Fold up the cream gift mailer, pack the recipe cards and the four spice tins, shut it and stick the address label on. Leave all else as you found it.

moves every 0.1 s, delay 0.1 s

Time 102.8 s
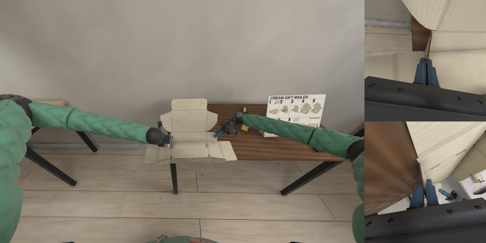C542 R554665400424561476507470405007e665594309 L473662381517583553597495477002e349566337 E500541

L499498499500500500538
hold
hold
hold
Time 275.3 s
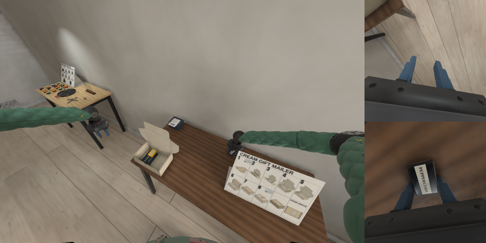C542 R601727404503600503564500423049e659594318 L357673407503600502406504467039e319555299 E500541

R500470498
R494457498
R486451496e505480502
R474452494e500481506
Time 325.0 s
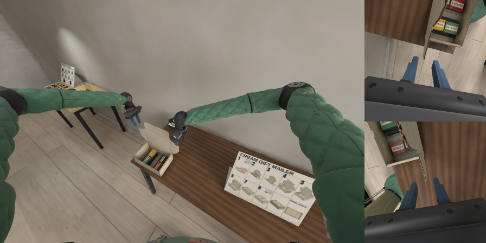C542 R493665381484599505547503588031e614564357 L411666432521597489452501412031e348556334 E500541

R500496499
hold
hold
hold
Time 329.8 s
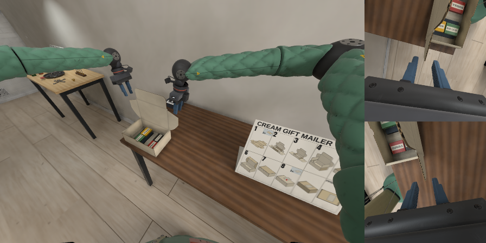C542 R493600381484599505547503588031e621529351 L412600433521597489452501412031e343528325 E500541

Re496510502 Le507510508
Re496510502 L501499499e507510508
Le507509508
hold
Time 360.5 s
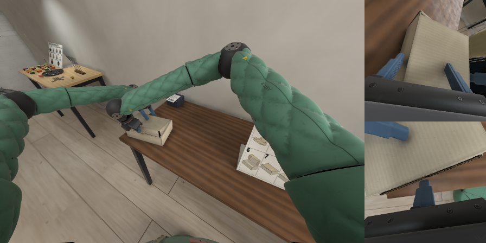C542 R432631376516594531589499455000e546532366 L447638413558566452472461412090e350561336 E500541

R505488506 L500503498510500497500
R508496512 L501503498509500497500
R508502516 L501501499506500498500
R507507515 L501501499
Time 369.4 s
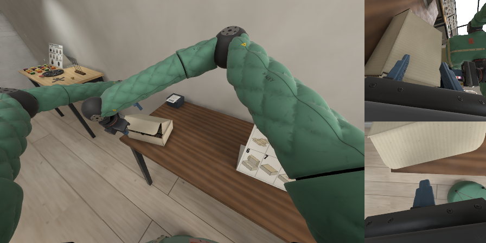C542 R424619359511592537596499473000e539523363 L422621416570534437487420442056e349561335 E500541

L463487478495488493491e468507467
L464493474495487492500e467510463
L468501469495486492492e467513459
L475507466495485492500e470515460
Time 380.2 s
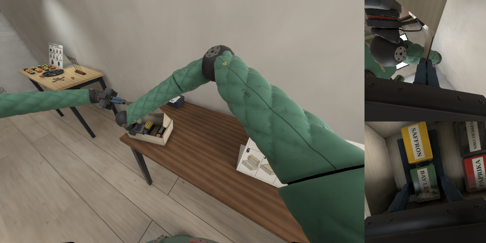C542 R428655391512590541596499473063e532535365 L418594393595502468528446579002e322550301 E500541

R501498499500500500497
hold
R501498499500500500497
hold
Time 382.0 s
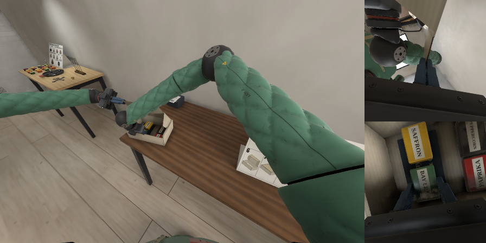C542 R428655391513590541596499473049e532535365 L418594394595502468528446579002e322550301 E500541

R501499499500500501497
R501499499500500500497
R501499500500500500497 L502497500497500501500
R501499501500500500497 L502496503494500502500
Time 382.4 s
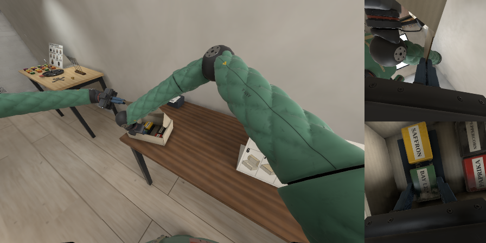C542 R428655391513590541596499473049e533535365 L418594394595502468528447580002e323549302 E500541

R502499503501500500497 L503495505492500502500
R503499506502500500497 L503495505492499502500
R503499507 L502496503494499502500
R503499507501500500500 L502497501
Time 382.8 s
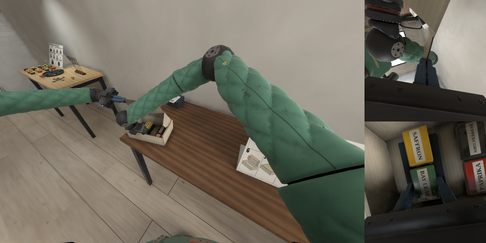C542 R429655394513590542596499473049e533536365 L419592396595501468529457585002e324548303 E500541

R503499504501500500500
L501498499
hold
R501498500
hold
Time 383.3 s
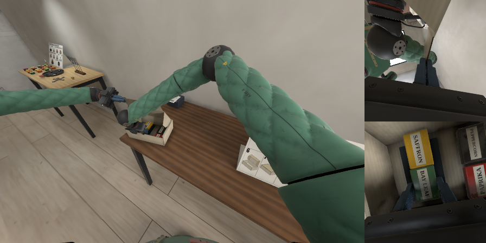C542 R429655395513589543596499473049e533535365 L419592396595501468529457586002e324548303 E500541

R501499499501500500521
hold
hold
hold
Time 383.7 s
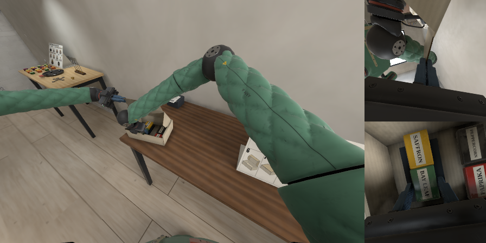C542 R429655395513589543596499473070e533535365 L419592396595501468529457586002e324548303 E500541

hold
hold
R499488494
R499480488499500500500
R509481485498500501500
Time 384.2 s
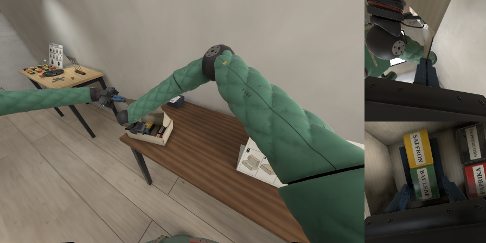C542 R429652393513589543596499473070e533533364 L419592396595501468529457586002e324548303 E500541

R521487484497500501500
R531493484496500501500
R536496483495500500500
R536500484495500500500
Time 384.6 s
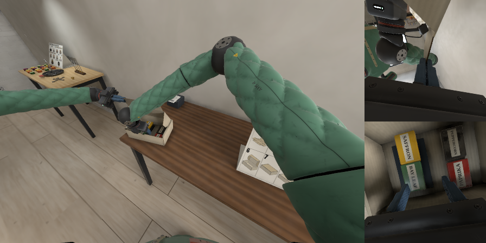C542 R439648387512591539596499473070e546528366 L419592396595501468529457586002e324548303 E500541

R533503485495500500500e524503503
R526509489495501500500
R518513494496501500500
R510517497497500500500
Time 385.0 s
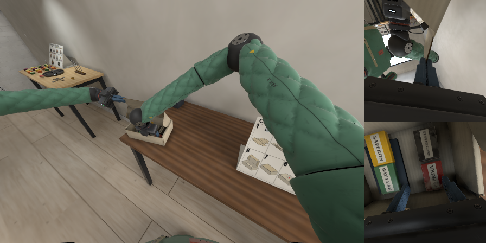C542 R450651382512594532596497473070e555529367 L418592396595501468529457586002e323548303 E500541

R505517500
R502511500
hold
hold
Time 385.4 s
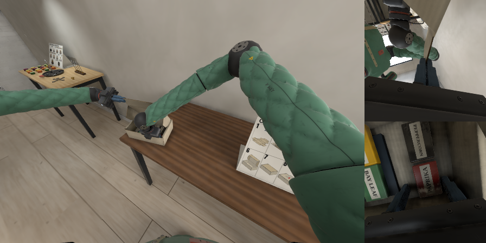C542 R452657382512594531596497473070e555533367 L418592396595501468529457586002e323548303 E500541

hold
hold
R501498500500500500497
R501498500500500500497
hold
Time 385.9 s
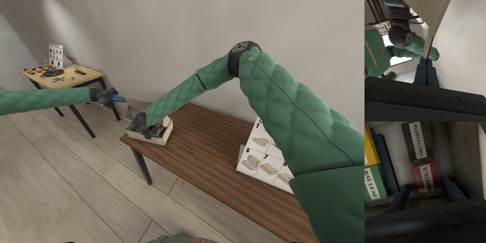C542 R452657382512594531596497473069e555533367 L418592396595501468529457586002e323548303 E500541

R501499499500500500497
R501499499500500500497
R500498499500500500497
R500498499500500500497
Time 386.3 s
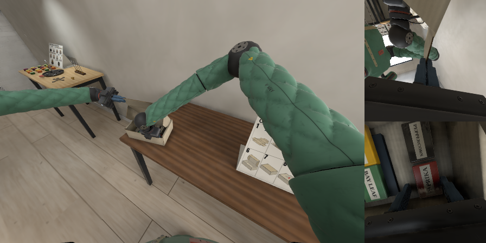C542 R452657382512594530596496473063e555533367 L418592396595501468529457586002e323548303 E500541

R501498499500500500497
R501499499500500500497
R501499499500500500497
R501499499500500500497
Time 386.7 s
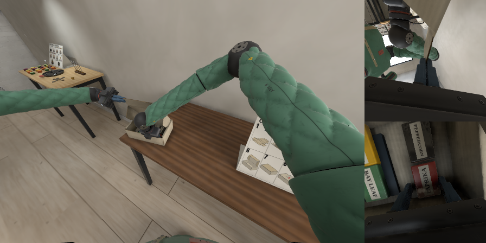C542 R452657382512595530596496473057e555533367 L418592396595501468529457586002e323548303 E500541

R501498499500500501497
R501498499500500501497
R501498499500500500497
R501499499500500500497
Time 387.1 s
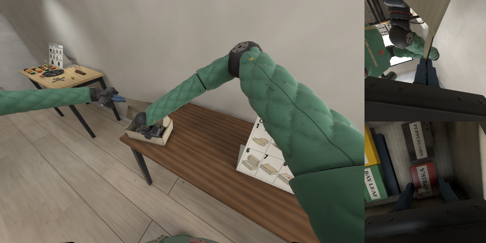C542 R452657382512595530596497473051e555533367 L418592396595501468529457586002e323548303 E500541

R501499499500500500497
R501499499500500500497
R501499499500500500497
R501499499500500500497
R501499499500500500497
R501499499500500500497
R501499499500500500497
R501499499500500500497
R501499499500500500497
R501498501501500500497
R502498504501500500497
R503498506
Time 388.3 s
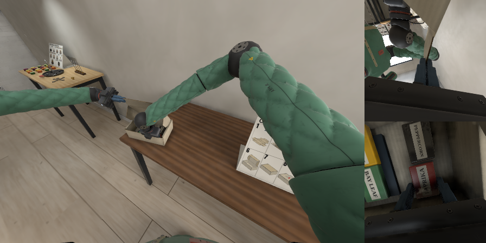C542 R452657383512594531596497473049e555533367 L418592396595501468529457586002e323548303 E500541

R503497506500500500497
R502497506500500500497
R501497504501500500497
R501498501
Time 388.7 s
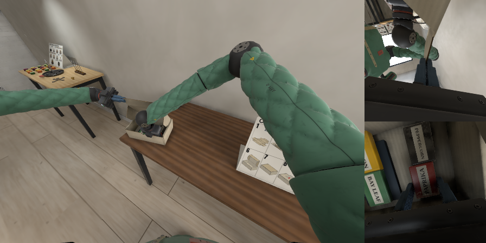C542 R453656385512594531596497473049e556533367 L418592396595502469529457586002e323548303 E500541

R501498500
hold
R501498499500500500497
R501498499500500500515
hold
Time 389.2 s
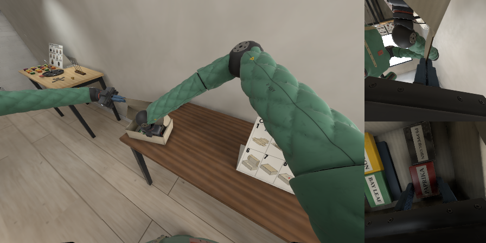C542 R453656386512594531596497473056e556533367 L418592396595502469529457586002e323548303 E500541

hold
hold
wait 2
R500489494
R499478490501500501497
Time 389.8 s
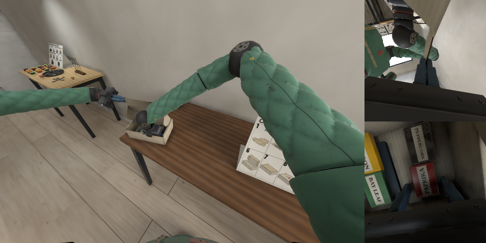C542 R453655385512594531596497473064e556532367 L418592396595502469529457586002e323548303 E500541

R497468488e498483496
R495463487501500501500 Le506500510
R492459486
R492461486501500501497
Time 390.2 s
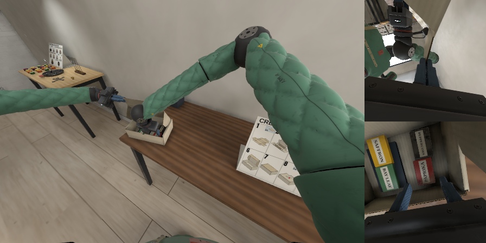C542 R450639380510594533596499473061e557521365 L418592396595502469529457586002e323547303 E500541

R489466483
R484469478501500500497
R478474476
R475477475500500500497
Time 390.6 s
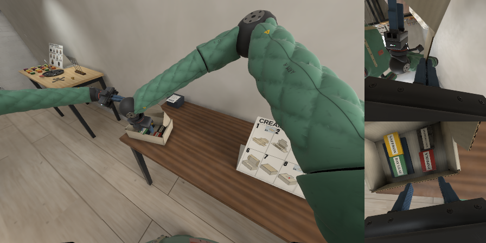C542 R443626372510593534596499474055e553513362 L418592396595502469529457586002e323547303 E500541

R472481474500500500500
R472485475501500500497
R477489479
R486493486500500500497e480501497
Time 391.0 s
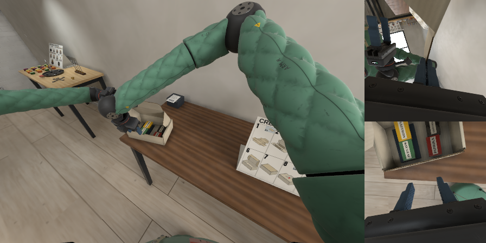C542 R432620362510593535596499474049e542510360 L419592396595502469529457586002e324547304 E500541

R494496492e487502499
R500498497500500500497e493505501
R502499499e496507502
R501499499500500500497
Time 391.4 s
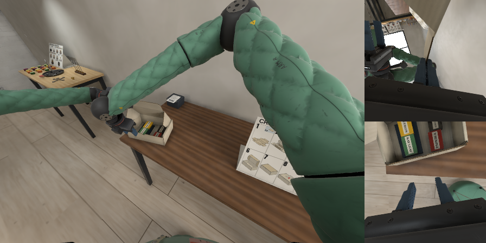C542 R430620360510593535596499474043e540509359 L419592396595501469529457586002e324547304 E500541

hold
R501498499500500500497
hold
R501499499500500500497
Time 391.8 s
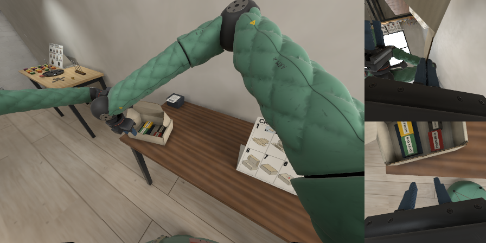C542 R430620360511593535596499474037e540509359 L419592396595501469529457586002e324547304 E500541

hold
R501499498501500500497
hold
R501498499500500500497
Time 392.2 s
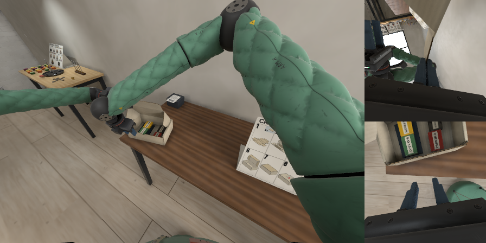C542 R430620360511593535596499474031e539509359 L419592396595501469529457586002e324547304 E500541

hold
R501498499500500500497
hold
R501499499500500501497
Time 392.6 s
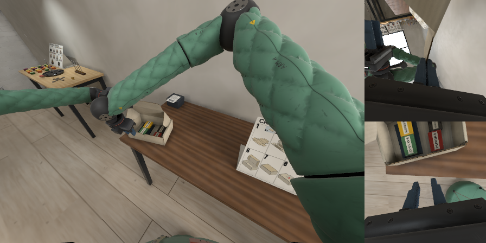C542 R430620360511593535596499474025e540509359 L418592396595501469529457586002e324547304 E500541

hold
R501498499500500500497
hold
R501498499500500500497
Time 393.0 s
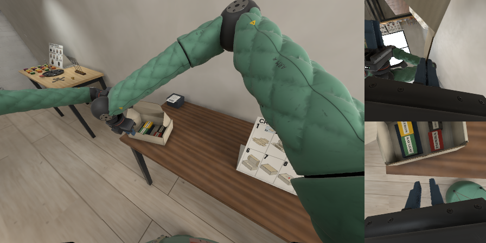C542 R430620360510593535596499474019e540509359 L418592396595501468529457586002e324547304 E500541

hold
R501499499500500500497
hold
R501499498500500500497
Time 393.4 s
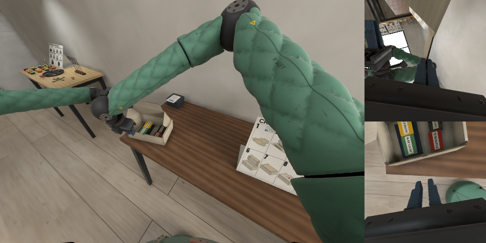C542 R430620360510593535596499474013e540509359 L418592396595501468529457586002e324547304 E500541

hold
R501498499500500500497
hold
R501498499501500500495 L501499498502500500490
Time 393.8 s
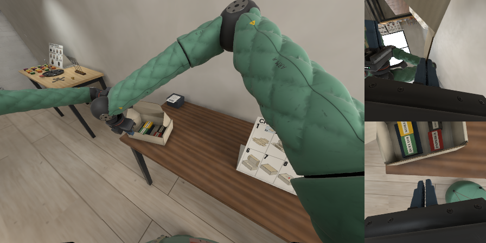C542 R430620360511593535596499474005e540509359 L419592396595501468529457586002e324547304 E500541

L501501495506499499500
L500503491511499497500
L498506488515499496500
L498507487518499495500
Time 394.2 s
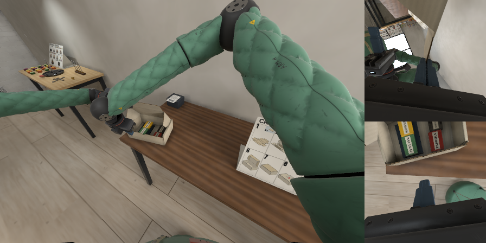C542 R430620360511593535596499474000e540509359 L418594393595502469526444578002e322550301 E500541

L498508488519499495500
L498509488519500495500
L498509489518500495500
L498509489518500495500e499509498
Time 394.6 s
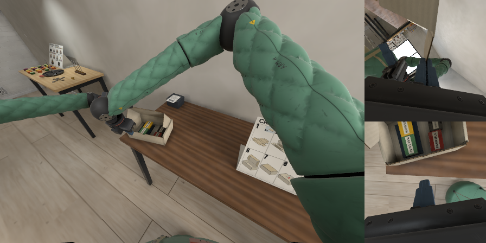C542 R430620360511593535596499474000e540509359 L417600389595503470521422559002e319555296 E500541

L498509490518500495500e500508500
L498509491518500495500e500509501
L499510492518500495500
L499510493518500495500
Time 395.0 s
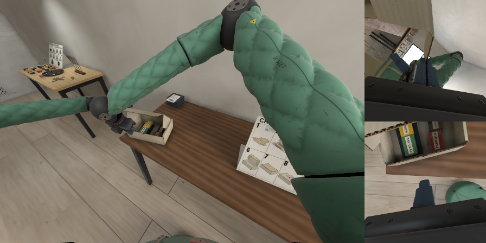C542 R430619360511593535596499474000e540509359 L416605385596504471514408536002e318556294 E500541

L499511492518500495500
L499511493518500495500
L500511494518500495500
L501510495518500495500e503509505
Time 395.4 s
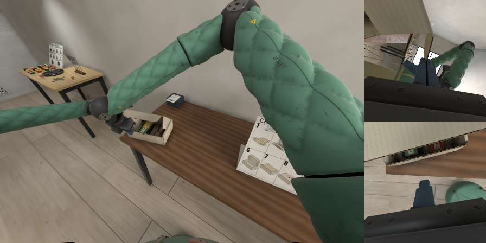C542 R430619360511593535596499474000e540509359 L415611383596504472507401509002e317561292 E500541

L500510496518500495500e503508505
L500510497518500495500e504509508
L500511497518500495500e504511508
L501510498518499495500
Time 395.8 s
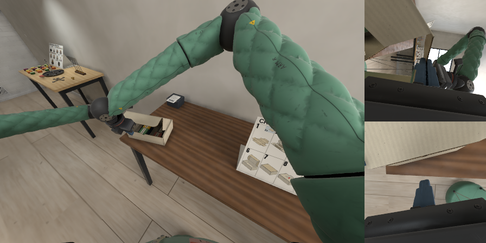C542 R430619360511593535596499474000e540509359 L415617383596504473500402482002e317563292 E500541

L501509499518499495500
L501510499518500495500
L501510499518500495500
L502509500518500495500
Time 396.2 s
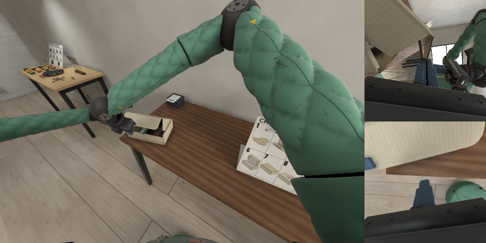C542 R430619360511593535596499474000e540509359 L415623384597504475493410457002e318567292 E500541

L502509501518500495500
L502509501518500494500e507510512
L501509502519500494500
L501508503518500495500
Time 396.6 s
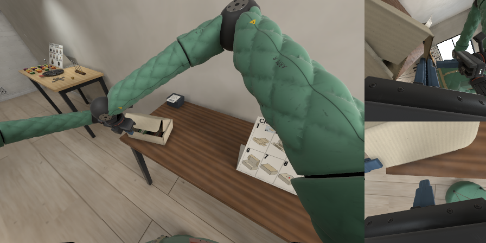C542 R430620360511593535596499474000e540509359 L415628385597503476486426435002e319571293 E500541

L502507503518500495500
L502506503518500495500
L502505502515500495500
L502503500510500497500
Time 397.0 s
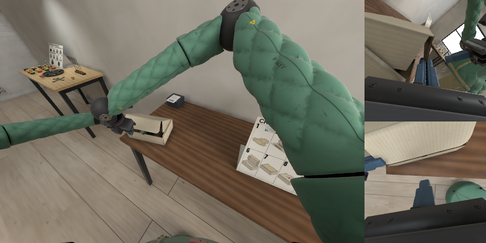C542 R430620360511593535596499474000e540509359 L416632388597503476482445419002e320574295 E500541

L501500498502500499500
R502499501 L500498495495500501500
R504501507 L500497493491500502500
R506504513499500500500 L500496493490500502500e502497505
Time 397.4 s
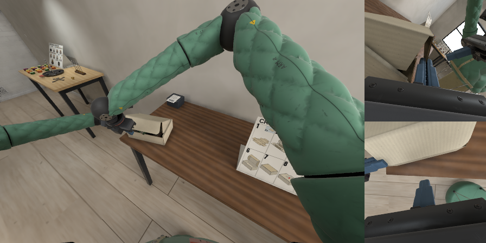C542 R431620362511593535596499474000e540509360 L416632386597503476483441421002e319574294 E500541

R508506520 L500497494491500502500e502498505
R510506524499499501500 L500498496493500501500
R509506525 L500499497
R508505523
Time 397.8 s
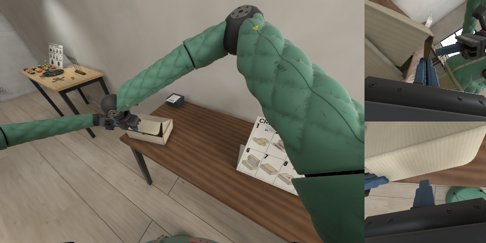C542 R434623371510594534597499474000e545513362 L415632385597503476484432428002e319572293 E500541

R506504515500500500500
R504502509
hold
R501498500
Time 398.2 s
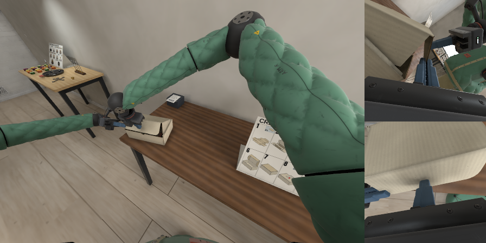C542 R435625376510594533597499474000e547515362 L415632384597503476484432428002e318572293 E500541

hold
hold
L501498499500500500518
hold
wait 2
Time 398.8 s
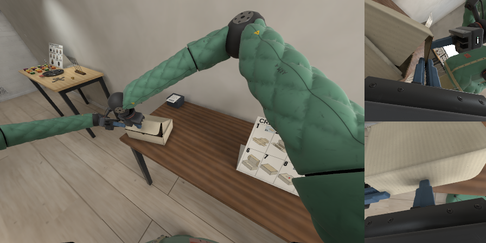C542 R435625376510594534597499475000e547515362 L415632384597503476485432428020e319572293 E500541

hold
hold
hold
L489497502
L476495506499500501511
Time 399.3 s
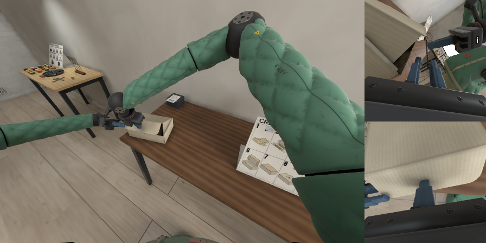C542 R435625376510594534597499474000e547515362 L415632385597503476484432428020e318572293 E500541

L471490514497501502500
L475484521496503504522
L491481526499507508500e516492532
L507480527503511510510e522490542
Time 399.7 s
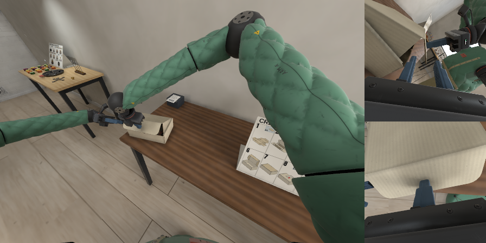C542 R435625377510594534597499474000e548515363 L403627392596506473485429432042e321570298 E500541

L516481528505512511500e526491546
L518485527505512512511e528492545
L520487526506513512500e532491547
L525492524506513512508e536493548
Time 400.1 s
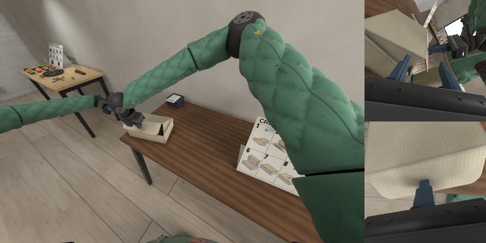C542 R435624376510594534597499474000e547515362 L408620405587524457485431429063e331564314 E500541

L532500522504512511500e540495548
L539507521503511511508e544498549
L541513520503510510500e546502547
L542512521503510510508
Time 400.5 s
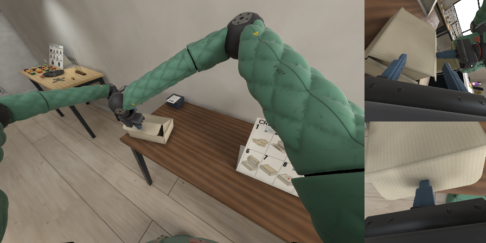C542 R435626376510594534597499475000e547515362 L422623415573540445483432428079e346562332 E500541

L542512520503510510500
L540515515503509510503
L538521503503507508500e539508528
L534525490502504505500e526510518
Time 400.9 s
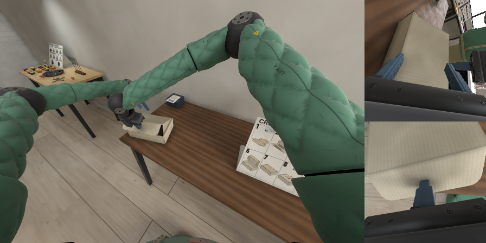C542 R435625376510594534597499475000e546515362 L439629423559551437482433428090e362562345 E500541

L523521486
L513513488
L506506492
L503501496
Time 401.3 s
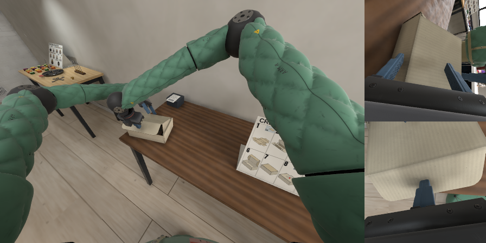C542 R435624376510594534597499474000e546514362 L447636418556554437483433428090e363563346 E500541

hold
hold
R501501501 L500499498502500500500
R500504502500499500500 L499499498503500500500
R500505502 L499499497503500499500
